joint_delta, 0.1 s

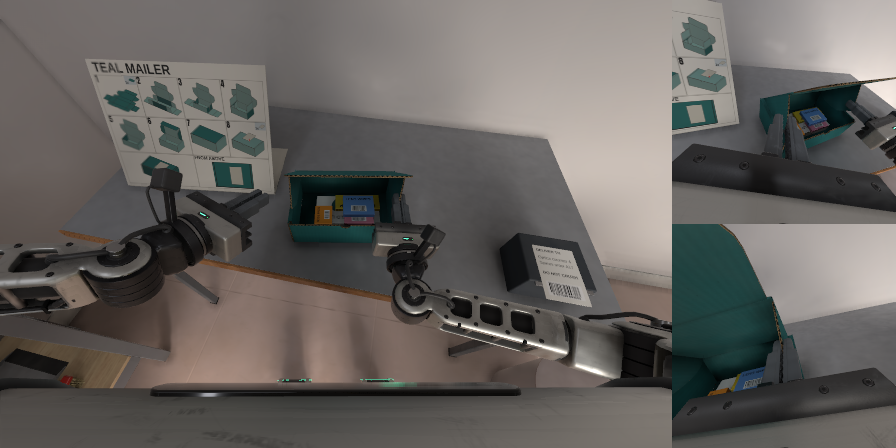R joints 19 38 -75 114 -64 -76 100, 436 -131 124, 100 -5 0, -5 -100 -3, 2. L joints 63 71 -106 142 -28 -44 93, 389 135 187, 81 -48 -34, -52 -85 -2, 6. Torso joints 460. Base. Head 0 56. Camera 111 0 521, 56 0 -83, 0 -100 0

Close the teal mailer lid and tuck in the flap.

R500499500500501498499498 L631529488514745587343503 B500500500
